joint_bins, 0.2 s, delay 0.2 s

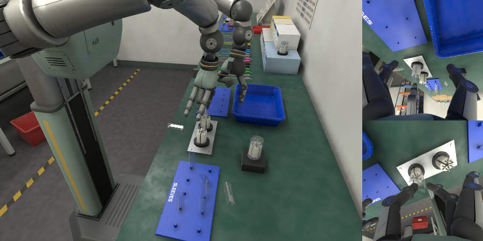R joints 107 -3 -115 93 -68 19 -67, 459 44 117, -6 -8 -100, -32 -94 9, 15, tips 0 -18 145, 23 94 137, 0 15 146, -23 96 135. L joints 96 42 -107 94 -65 23 -58, 529 165 107, -15 -34 -93, 92 -39 0, 105, tips 0 62 145, 23 -102 129, 0 -61 147, -23 -102 129. Torso joints 730. Base. Camera 560 -671 568, -21 79 -58, 97 24 -3

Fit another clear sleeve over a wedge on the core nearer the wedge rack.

126 127 127 128 129 126 128 23 128 128 128 128 128 128 128 128 128 128 128 128 128 128 128 128 128 128 128 214 128 128 128 128 128 128 128 128 128 128 128 128 128 128 128 128
